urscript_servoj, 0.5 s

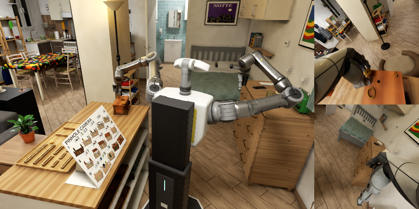R joints 76 71 -30 111 -102 102 -129, 546 -238 327, 0 0 -100, 100 0 0, 104, tips 9 -10 133, 25 112 135, 7 113 135, -11 113 131. L joints 108 47 121 90 -80 -46 -65, 373 774 121, 1 -1 -100, -50 -87 1, 27, tips 15 -29 134, 26 -73 136, 7 -73 135, -11 -44 66. Torso joints 696. Base. Camera -930 -368 808, 79 44 -42, 49 -87 0
servoj([1.3217, 1.2320, -0.5314, 1.9374, -1.7869, 1.7856, -2.2471]) # right
rq_move(0) # right
set_thumb([0.009, -0.010, 0.133]) # right
set_index([0.025, 0.112, 0.135]) # right
set_middle([0.007, 0.113, 0.135]) # right
set_ring([-0.011, 0.113, 0.131]) # right
servoj([1.8906, 0.8212, 2.1194, 1.5661, -1.3950, -0.8096, -1.1329]) # left
rq_move(188) # left
set_thumb([0.015, -0.029, 0.134]) # left
set_index([0.026, -0.073, 0.136]) # left
set_middle([0.007, -0.073, 0.135]) # left
set_ring([-0.011, -0.044, 0.066]) # left
set_torso([0.696])
set_base([0.000, 0.000, 0.0000])

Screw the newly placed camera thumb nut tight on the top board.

servoj([1.3215, 1.2333, -0.5297, 1.9392, -1.7850, 1.7855, -2.2457]) # right
servoj([1.6132, 0.5369, 2.0036, 1.4965, -1.8082, -0.7995, 0.2076]) # left
rq_move(187) # left
set_thumb([0.015, -0.028, 0.134]) # left
set_index([0.025, -0.072, 0.136]) # left
set_middle([0.007, -0.073, 0.136]) # left
set_ring([-0.011, -0.043, 0.070]) # left
set_base([0.000, 0.000, -0.0001])
